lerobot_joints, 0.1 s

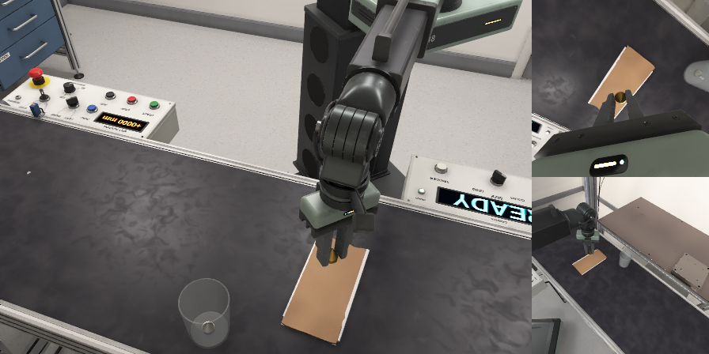R joints 49 184 0 -90 -49, 512 -532 901, 0 0 -100, 0 -100 0, 24. Torso joints 658. Camera 883 -828 1545, -64 30 -71, 43 90 -1
{"j1.pos": 49.1, "j2.pos": 183.9, "j3.pos": 0.0, "j4.pos": -89.9, "j5.pos": -49.1, "grip.pos": 21, "t1.pos": 657.7}

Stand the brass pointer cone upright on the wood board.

{"j1.pos": 49.0, "j2.pos": 183.9, "j3.pos": 0.0, "j4.pos": -89.9, "j5.pos": -49.1, "grip.pos": 12, "t1.pos": 629.2}
